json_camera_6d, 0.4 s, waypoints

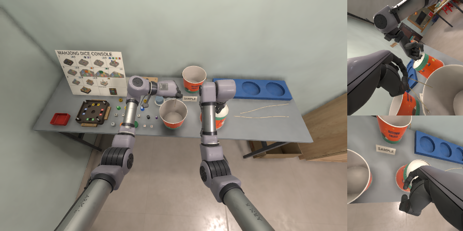R 178 -5 708, -29 76 58, 46 -42 78, 6, tips 16 31 108, 22 60 109, 5 44 74, -11 40 66, -27 38 59. L 21 -100 694, 47 12 87, -88 9 46, 0, tips 15 -41 109, 21 -49 109, 5 -45 63, -12 -43 56, -28 -40 51. Base. Head 0 62. Camera 1596, 0 -47 -88
{"right": {"position": [0.178, -0.005, 0.708], "rotation": [-0.840, -0.492, 0.228, 0.460, -0.424, 0.780], "gripper": 0.006, "thumb": [0.016, 0.031, 0.108], "index": [0.022, 0.060, 0.109], "middle": [0.005, 0.044, 0.074], "ring": [-0.011, 0.040, 0.066], "little": [-0.027, 0.038, 0.059]}, "left": {"position": [0.021, -0.100, 0.694], "rotation": [0.026, 0.988, -0.152, -0.881, 0.095, 0.464], "gripper": 0.000, "thumb": [0.015, -0.041, 0.109], "index": [0.021, -0.049, 0.109], "middle": [0.005, -0.045, 0.063], "ring": [-0.012, -0.043, 0.056], "little": [-0.028, -0.040, 0.051]}, "base": [0.000, 0.000, 0.000], "head": [0.001, 1.083]}

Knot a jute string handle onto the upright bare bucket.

{"right": {"position": [0.143, 0.000, 0.712], "rotation": [-0.942, 0.025, -0.335, -0.282, -0.598, 0.750], "gripper": 0.005, "thumb": [0.016, 0.032, 0.109], "index": [0.022, 0.061, 0.109], "middle": [0.005, 0.043, 0.075], "ring": [-0.012, 0.040, 0.065], "little": [-0.027, 0.038, 0.059]}, "left": {"position": [0.014, -0.088, 0.679], "rotation": [0.148, 0.892, -0.427, -0.847, 0.337, 0.410], "gripper": 0.000, "thumb": [0.017, -0.048, 0.106], "index": [0.021, -0.043, 0.105], "middle": [0.005, -0.045, 0.063], "ring": [-0.012, -0.044, 0.056], "little": [-0.027, -0.040, 0.051]}, "base": [0.000, 0.000, 0.000], "head": [0.002, 1.083]}
